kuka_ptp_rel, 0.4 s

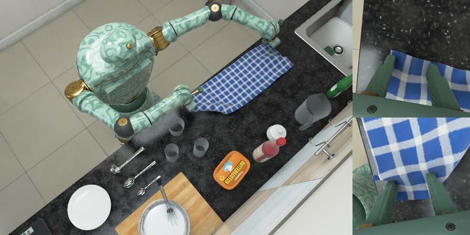R joints 119 -8 -95 82 -99 83 -26, 451 171 16, 0 27 -96, 100 0 0, 42. L joints -30 107 32 55 111 -86 -92, 469 769 17, 6 41 -91, 99 -11 1, 45. Torso joints 190. Camera 807 -209 1280, -26 21 -94, 64 77 -1

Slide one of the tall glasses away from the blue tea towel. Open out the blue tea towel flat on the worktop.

R: PTP_REL {A1 -0.05, A2 0.52, A3 -0.02, A4 0.71, A5 -0.18, A6 -0.31, A7 0.25}
R: GRIP(22.5)
L: PTP_REL {A1 0.46, A2 -0.29, A3 -0.14, A4 0.75, A5 -0.37, A6 -0.20, A7 0.54}
L: GRIP(24.7)
